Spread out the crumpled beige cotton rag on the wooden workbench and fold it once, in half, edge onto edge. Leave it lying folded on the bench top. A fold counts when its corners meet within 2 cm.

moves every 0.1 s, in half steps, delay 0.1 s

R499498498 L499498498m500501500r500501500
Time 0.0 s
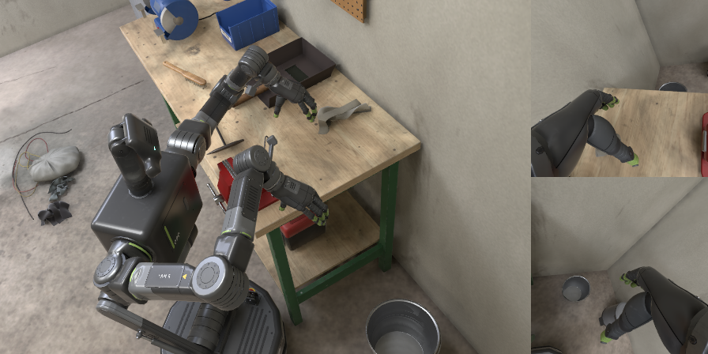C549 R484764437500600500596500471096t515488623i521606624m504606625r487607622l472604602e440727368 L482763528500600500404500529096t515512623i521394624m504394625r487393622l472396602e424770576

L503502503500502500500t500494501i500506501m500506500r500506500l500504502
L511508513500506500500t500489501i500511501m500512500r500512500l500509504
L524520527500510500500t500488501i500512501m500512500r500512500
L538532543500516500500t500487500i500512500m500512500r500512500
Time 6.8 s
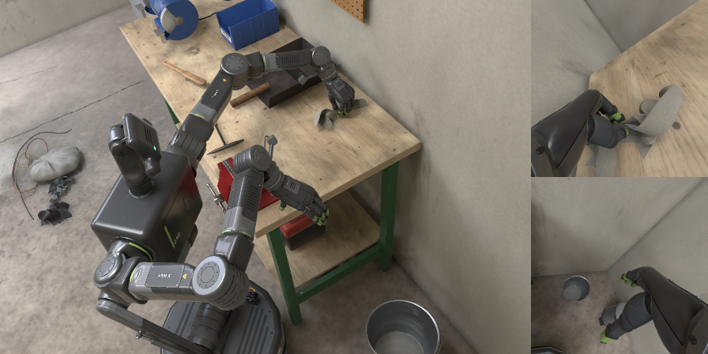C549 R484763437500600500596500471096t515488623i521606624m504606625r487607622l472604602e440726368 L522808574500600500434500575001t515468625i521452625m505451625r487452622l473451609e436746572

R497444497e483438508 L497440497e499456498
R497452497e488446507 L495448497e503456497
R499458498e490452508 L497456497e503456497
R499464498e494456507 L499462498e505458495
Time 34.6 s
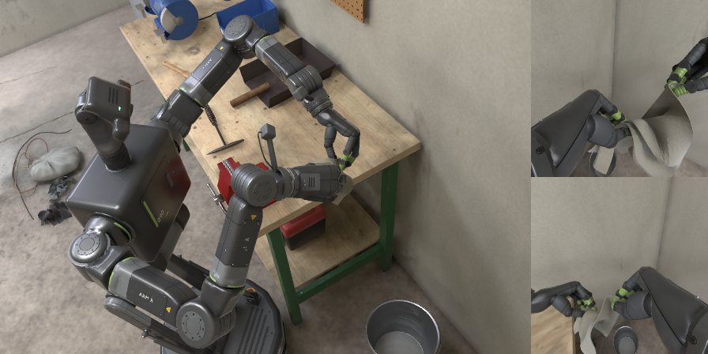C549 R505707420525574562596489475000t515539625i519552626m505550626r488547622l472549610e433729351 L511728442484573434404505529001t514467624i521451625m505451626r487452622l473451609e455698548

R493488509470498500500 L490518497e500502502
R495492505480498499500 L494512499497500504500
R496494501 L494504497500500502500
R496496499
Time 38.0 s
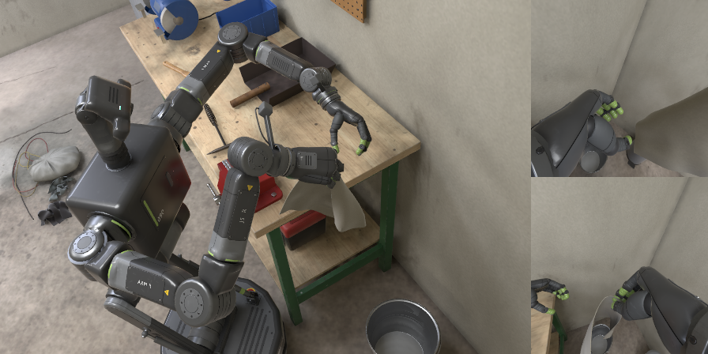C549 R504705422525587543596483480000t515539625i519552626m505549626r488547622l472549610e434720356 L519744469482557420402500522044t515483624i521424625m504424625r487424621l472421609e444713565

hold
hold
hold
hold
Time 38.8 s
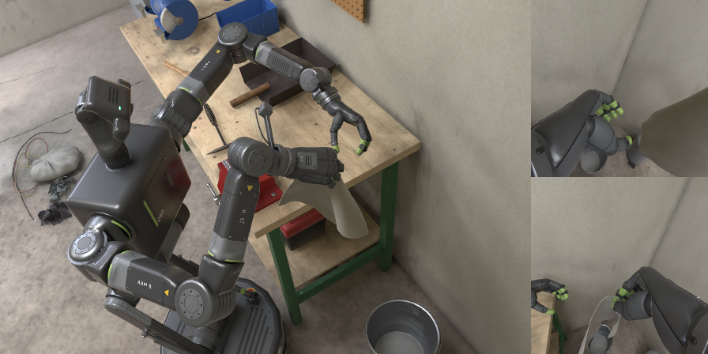C549 R504705422525587543596483480000t515539625i519552626m505549626r488547622l472549610e435720356 L519745469482557420402500522044t515483624i521424625m504424625r487424621l472421609e444714565

hold
hold
hold
hold
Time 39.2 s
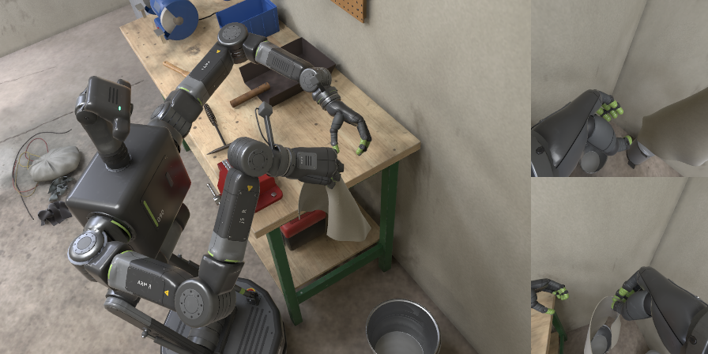C549 R504705422525587543596483480000t515539625i519552626m505549626r488547622l472549610e434720356 L519745469482557420402501522044t515483624i521424625m504424625r487424621l472421609e444714565

hold
hold
hold
hold
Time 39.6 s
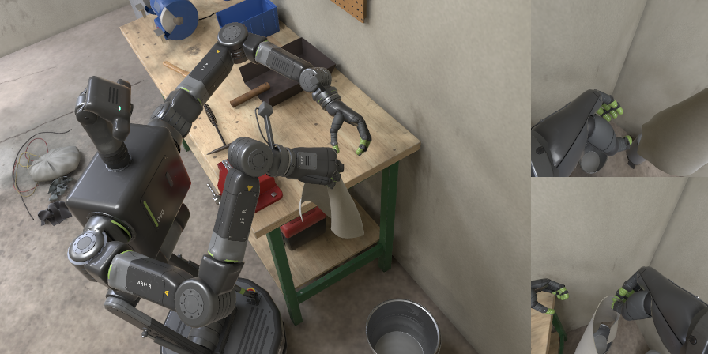C549 R504705422525587543596483480000t515539625i519552626m505549626r488547622l472549610e434720356 L519745469482557420402501522044t515483624i521424625m504424625r487424621l472421609e444714565

hold
hold
hold
hold
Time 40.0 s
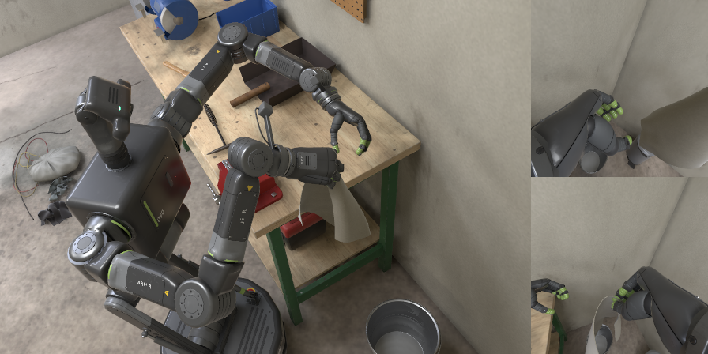C549 R504705422525587543596483480000t515539625i519552626m505549626r488547622l472549610e434720356 L519745469482557420402500522044t515483624i521424625m504424625r487424621l472421609e444714565

hold
hold
hold
hold
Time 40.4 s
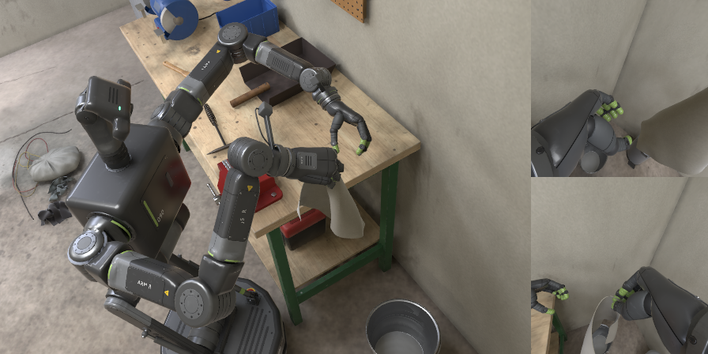C549 R504705422525587543596483480000t515539625i519552626m505549626r488547622l472549610e434720356 L519745469482557420402500522044t515483624i521424625m504424625r487424621l472421609e444714565

hold
hold
hold
hold
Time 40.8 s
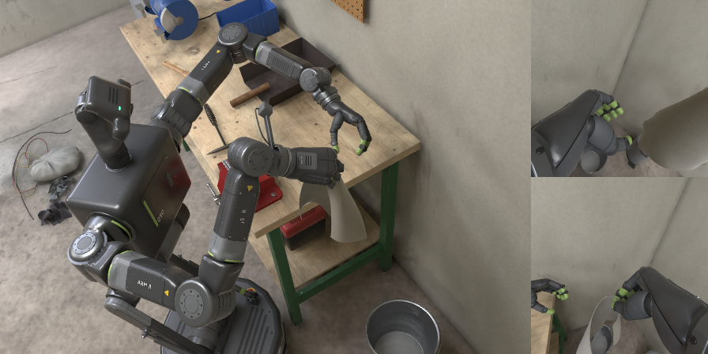C549 R504705422525587543596483480000t515539625i519552626m505549626r488547622l472549610e434720356 L519745469482557420402500522044t515483624i521424625m504424625r487424621l472421609e444714565

hold
hold
hold
hold
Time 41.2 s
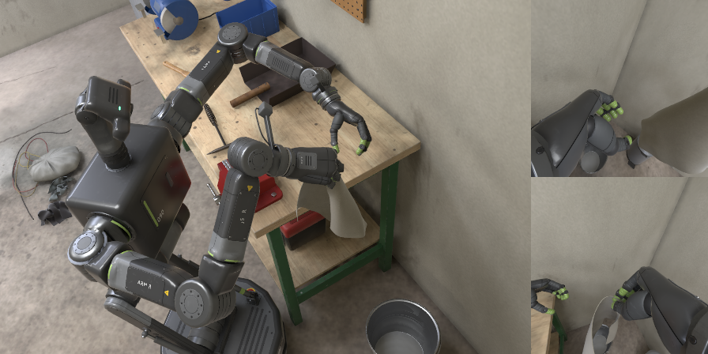C549 R504705422525587543596483480000t515539625i519552626m505549626r488547622l472549610e434720356 L519745469482557420402500522044t515483624i521424625m504424625r487424621l472421609e444714565

hold
hold
hold
hold
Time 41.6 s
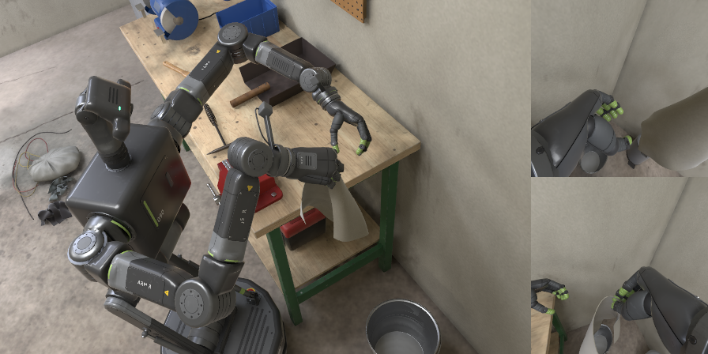C549 R504705422525587543596483480000t515539625i519552626m505549626r488547622l472549610e434720356 L519745469482557420402500522044t515483624i521424625m504424625r487424621l472421609e444714565

hold
hold
hold
hold
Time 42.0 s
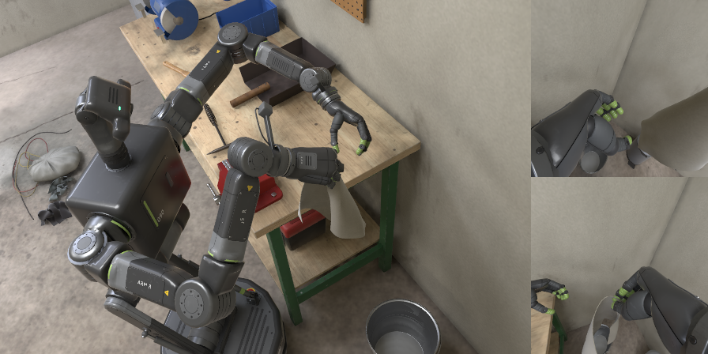C549 R504705422525587543596483480000t515539625i519552626m505549626r488547622l472549610e434720356 L519745469482557420402500522044t515483624i521424625m504424625r487424621l472421609e444714565

hold
hold
hold
hold
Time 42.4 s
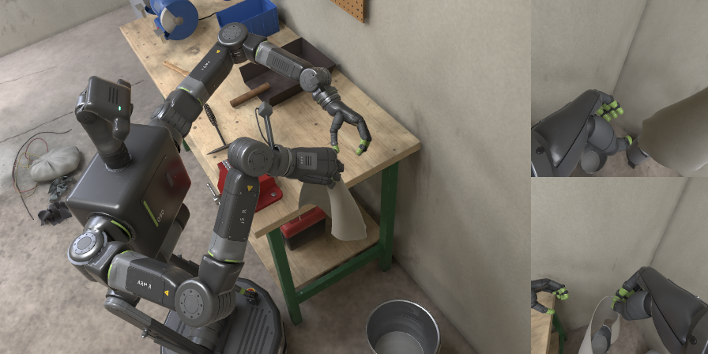C549 R504705422525587543596483480000t515539625i519552626m505549626r488547622l472549610e434720356 L519745469482557420402500522044t515483624i521424625m504424625r487424621l472421609e444714565

hold
hold
hold
hold
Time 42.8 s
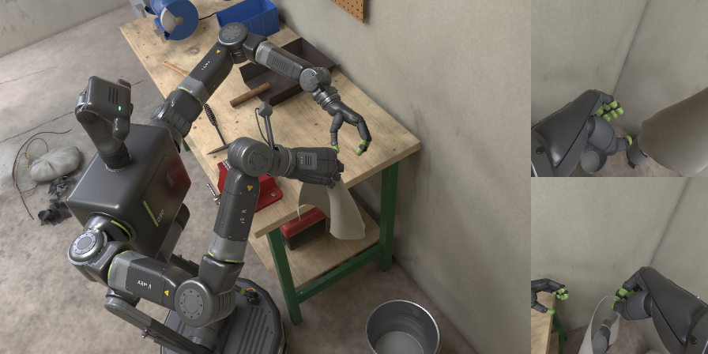C549 R504705422525587543596483480000t515539625i519552626m505549626r488547622l472549610e434720356 L519745469482557420402500522044t515483624i521424625m504424625r487424621l472421609e444714565

hold
hold
hold
hold
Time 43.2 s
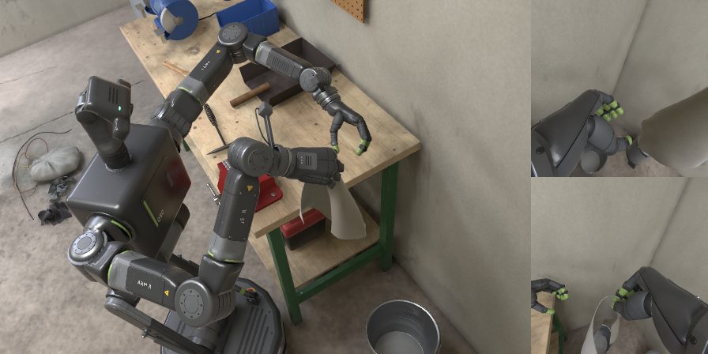C549 R504705422525587543596483480000t515539625i519552626m505549626r488547622l472549610e434720356 L519745469482557420402500522044t515483624i521424625m504424625r487424621l472421609e444714565

hold
hold
hold
hold
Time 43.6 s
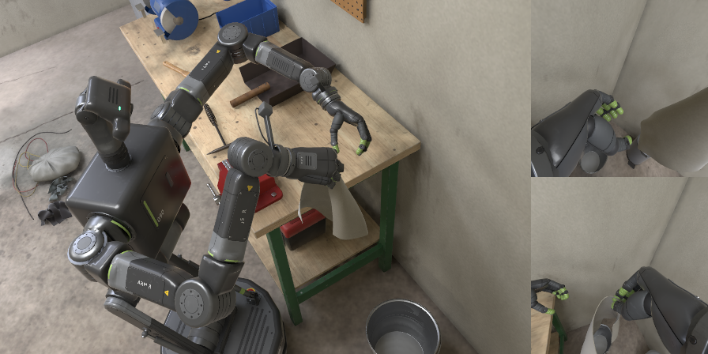C549 R504705422525587543596483480000t515539625i519552626m505549626r488547622l472549610e434720356 L519745469482557420402500522044t515483624i521424625m504424625r487424621l472421609e444714565

hold
hold
hold
hold
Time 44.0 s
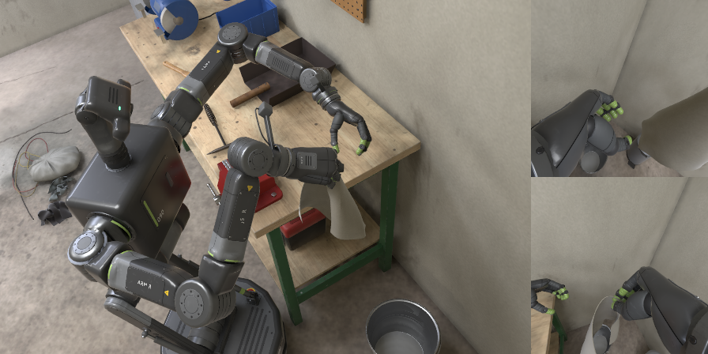C549 R504705422525587543596483480000t515539625i519552626m505549626r488547622l472549610e434720356 L519745469482557420402500522044t515483624i521424625m504424625r487424621l472421609e444714565

hold
hold
hold
hold
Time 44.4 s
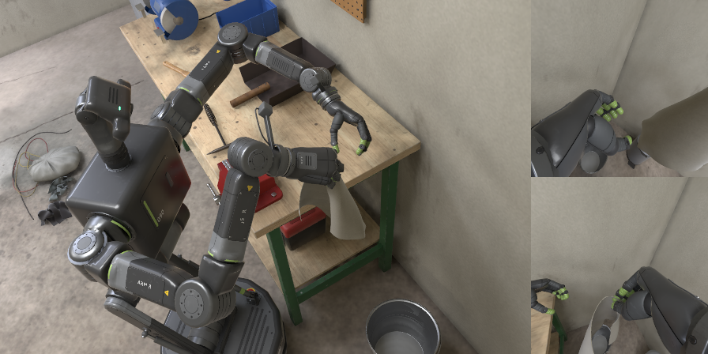C549 R504705422525587543596483480000t515539625i519552626m505549626r488547622l472549610e434720356 L519745469482557420402500522044t515483624i521424625m504424625r487424621l472421609e444714565

hold
hold
hold
hold
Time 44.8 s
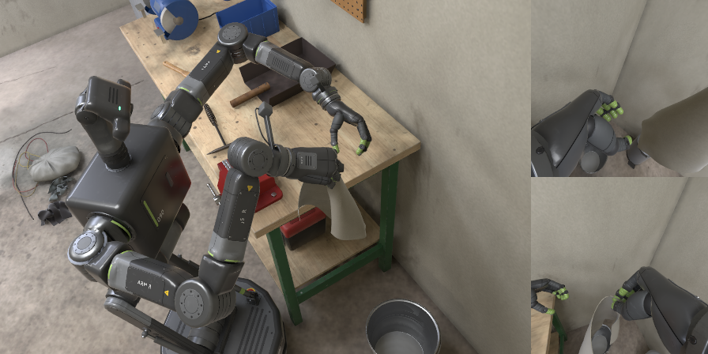C549 R504705422525587543596483480000t515539625i519552626m505549626r488547622l472549610e434720356 L519745469482557420402500522044t515483624i521424625m504424625r487424621l472421609e444714565

hold
hold
hold
hold
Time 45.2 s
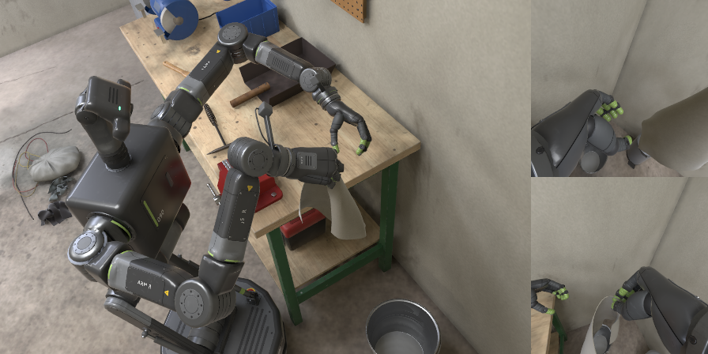C549 R504705422525587543596483480000t515539625i519552626m505549626r488547622l472549610e434720356 L519745469482557420402500522044t515483624i521424625m504424625r487424621l472421609e444714565

hold
hold
hold
hold
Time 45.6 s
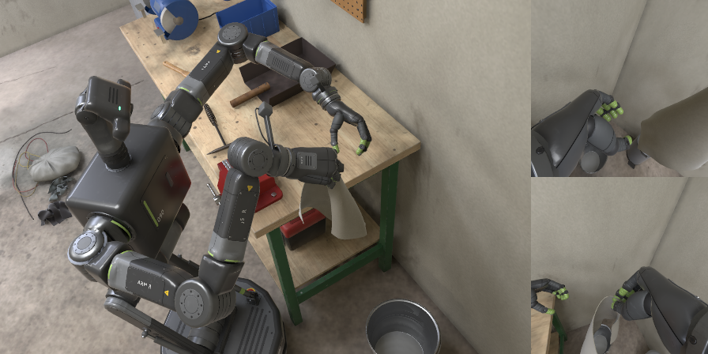C549 R504705422525587543596483480000t515539625i519552626m505549626r488547622l472549610e434720356 L519745469482557420402500522044t515483624i521424625m504424625r487424621l472421609e444714565

R497498495500506500500
R497498491502514500500
R496498485504522499500
R497500479506530499500
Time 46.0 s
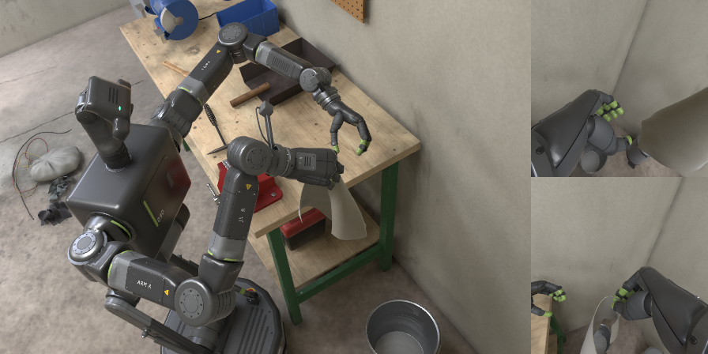C549 R504705421527586543595483474000t515539625i519552626m505549626r488547622l472549610e434719356 L519745469482557420402500522044t515483624i521424625m504424625r487424621l472421609e444714565

R498500473510540500500
R498500471510548500500
R499500469510550500500
R498500471510550500500
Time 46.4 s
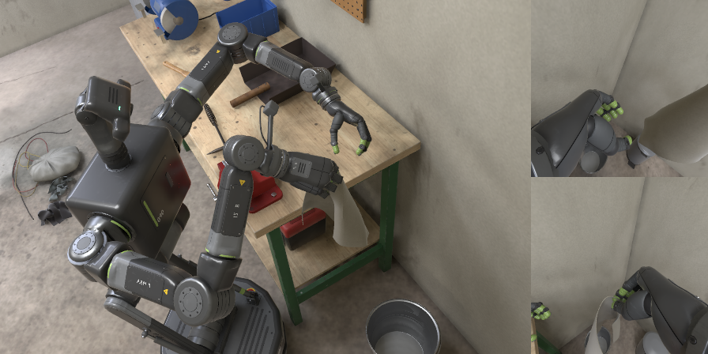C549 R505706416539584539584485448000t515539625i519552626m505550626r488547622l472549610e434719356 L519744469482557420402501522044t515483624i521424625m504424625r487424621l472421609e444714565

R499502469510550500500e502474512
R498502471510552500500e495462505
R499500469510552500500e491450505
R499498469510550500500e491446509
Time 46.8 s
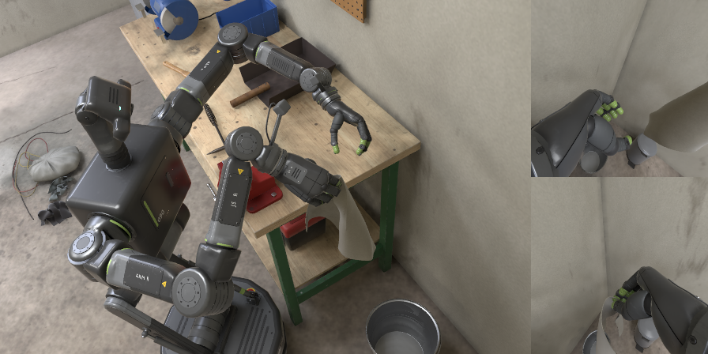C549 R506706410551581529560490421000t515539625i519552626m505550626r488547622l472549610e434714357 L519745469482557420402500522044t515483624i521424625m504424625r487424621l472421609e444714565

R499500469510550501500e491442517
R498500471512552502500e492444523
R500500472512552500500e494448527
R500500472510550500500e494450529
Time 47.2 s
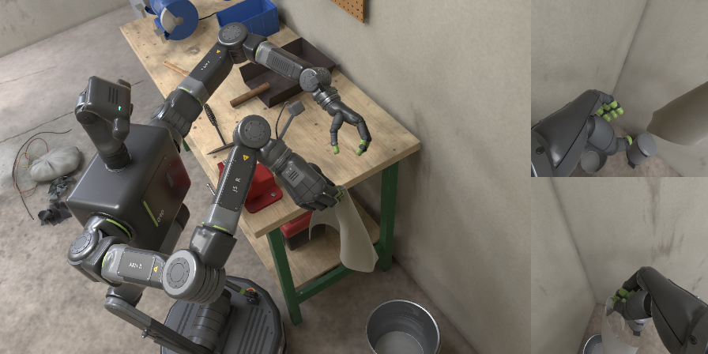C549 R506707404559579515529497404000t515539625i519552626m505550626r488547622l472549610e433703360 L519745469482557420402500522044t515483624i521424625m504424625r487424621l472421609e444714565

R500500470510550500500e495454534
R500500470510550500500e496456540
R500500470510550500500e498460542
R500498472510550500500e497460548
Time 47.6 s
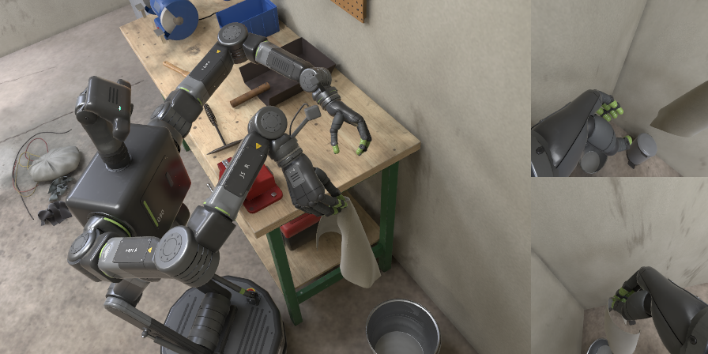C549 R508707398562579500495504400000t515540625i519552626m505550626r488547622l472549610e431694366 L519745469482557420402501522044t515483624i521424625m504424625r487424621l472421609e444714565

R500498472510552500500e496460554
R502500470512552500500e497466560
R502500472512550500500e500472565
R502500472510548500500e504482569
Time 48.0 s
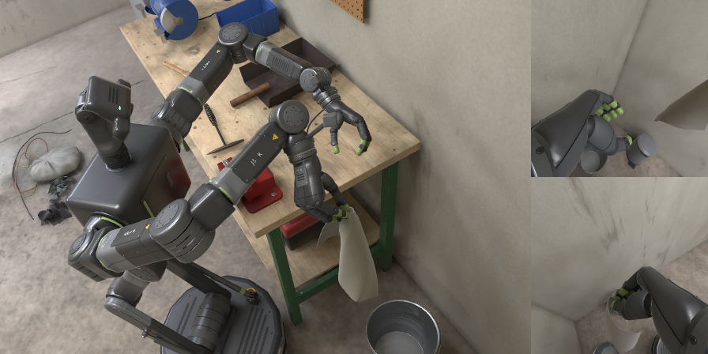C549 R509708392559579485461511409000t516540625i519552626m505549626r488547622l472549610e430687375 L519745469482557420402501522044t515483624i521424625m504424625r487424621l472421609e444714565

R502498474508544499500e508490570
R502498476508538499500e508500566
R499498482506528499500e510502554
R498498488504518499500e508506540
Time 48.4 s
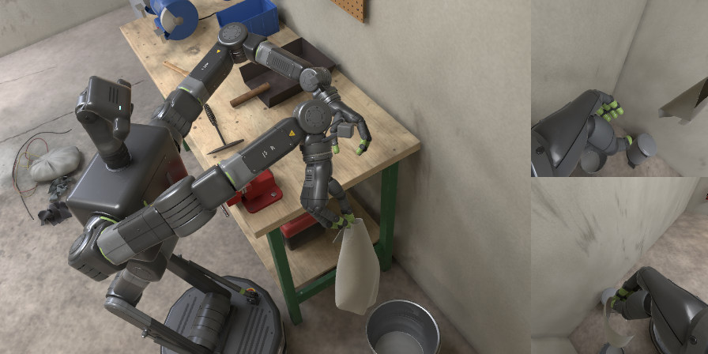C549 R510708387553581473436517425000t517540625i519552626m505549626r488547622l472549610e431684388 L519745469482557420402501522044t515483624i521424625m504424625r487424621l472421609e444714565

R497496493502510500500
R496498497500504500500i501481492
hold
hold
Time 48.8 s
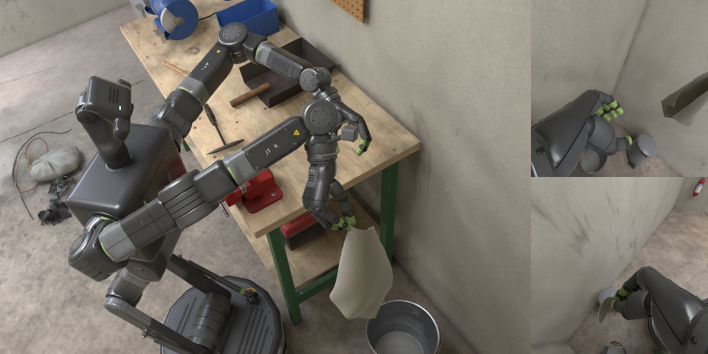C549 R510708386551581471432517429000t517540625i518552626m505548626r488547622l472549610e432685393 L519745469482557420402501522044t515483624i521424625m504424625r487424621l472421609e444714565

Rt502531485i501481492m500490495
hold
R494498497
hold
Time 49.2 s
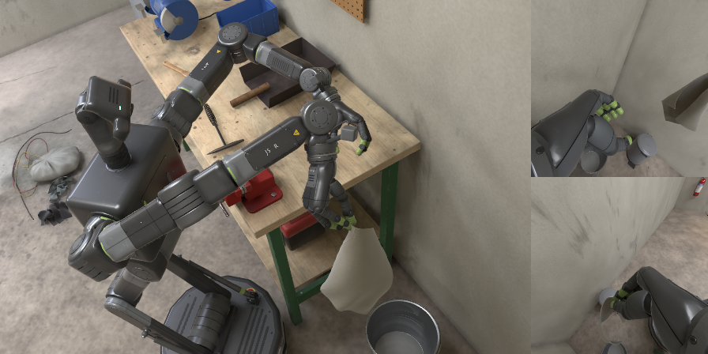C549 R510708386551581471432517429000t517540625i520550626m502548626r488547622l472549610e432685393 L519745469482557420402501522044t515483624i521424625m504424625r487424621l472421609e444714565

R494500497
hold
hold
hold
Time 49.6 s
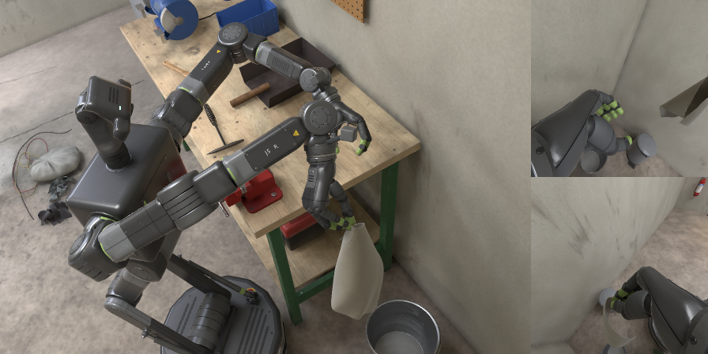C549 R509708386551581471432517429000t517540625i520550626m502548626r488547622l472549610e432685393 L519745469482557420402500522044t515483624i521424625m504424625r487424621l472421609e444714565

hold
hold
hold
hold
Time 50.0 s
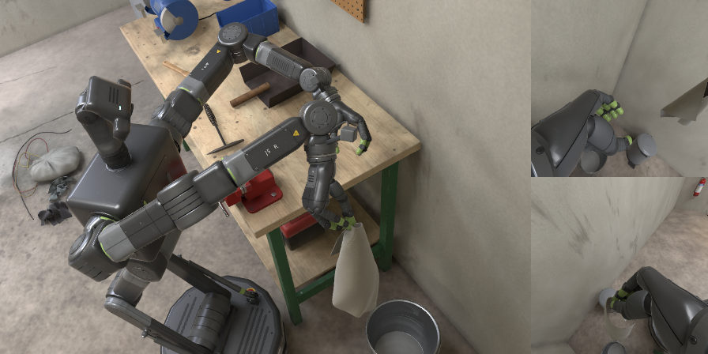C549 R509708386551581471432517429000t517540625i520550626m502548626r488547622l472549610e432685393 L519745469482557420402500522044t515483624i521424625m504424625r487424621l472421609e444714565

hold
hold
hold
hold
